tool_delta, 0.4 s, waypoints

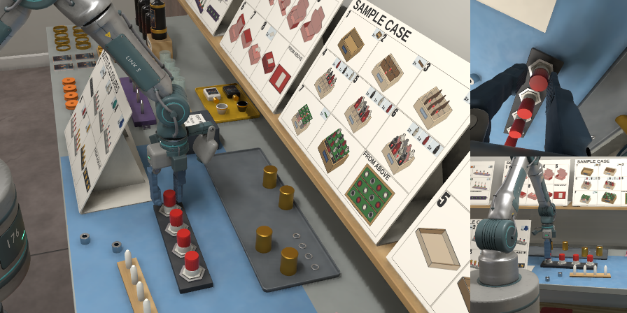R -129 824 1093, -1 100 -1, 90 1 43, 38. Base. Camera 881, 1 54 84, 100 -2 0

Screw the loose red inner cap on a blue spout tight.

R500499499500500500462 B500500500
